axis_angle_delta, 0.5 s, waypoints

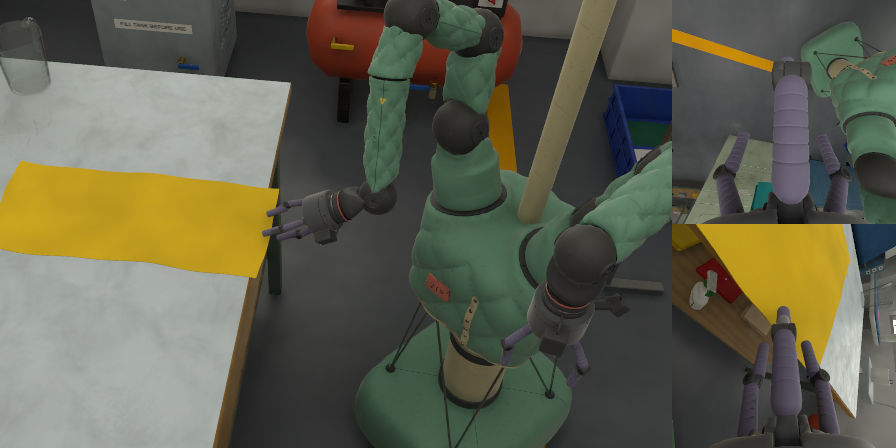R 418 -316 836, 60 -61 -51, 36 -36 86, 51. L 369 303 1045, 0 0 -100, 0 -100 0, 102. Camera 1048 569 2027, -46 -50 -73, -77 64 4

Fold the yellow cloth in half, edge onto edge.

right position: 1.7 -1.8 -0.8; rotation: -0.70 -0.71 -0.04 0.8; gripper: 1.1
left position: 0.0 0.0 0.0
